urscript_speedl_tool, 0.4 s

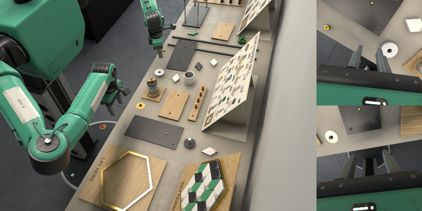R -264 842 707, 0 100 0, -37 0 -93, 59. L -73 885 1102, 8 100 3, 4 3 -100, 32. Base. Camera 975, -7 77 64, 100 10 0

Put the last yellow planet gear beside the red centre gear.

speedl(in_tool([0.000, 0.000, 0.000, 0.00, 0.00, 0.00]), a=5) # right
rq_move(117) # right
speedl(in_tool([0.031, -0.207, 0.047, -0.06, -0.12, 0.67]), a=5) # left
rq_move(182) # left
set_base([0.000, 0.000, 0.000])
